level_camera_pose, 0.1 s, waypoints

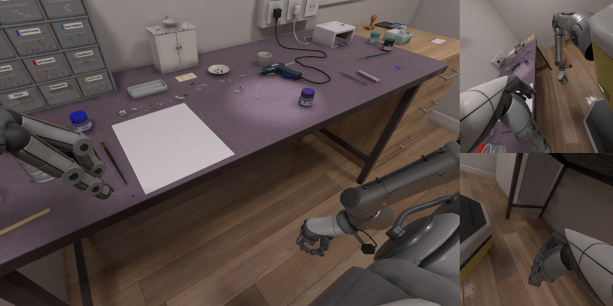R 245 719 333, -6 98 -17, -93 0 36, 0, tips 18 42 122, 19 58 124, 7 47 75, -11 44 67. L -168 179 102, 0 100 0, -62 0 -79, 104, tips 9 10 133, 25 -112 135, 6 -113 135, -11 -113 131. Camera 1134, 0 68 74, 100 0 0
R561680333494598483407500536000t500500500i500500500m500500500r500500500 L458545276500600500438500421104t500500500i500500500m500500500r500500500

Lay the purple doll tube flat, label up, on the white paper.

R561670333494598483407500536000t500502499i500498499m500500501r500499501 L458535275500600500439500421104
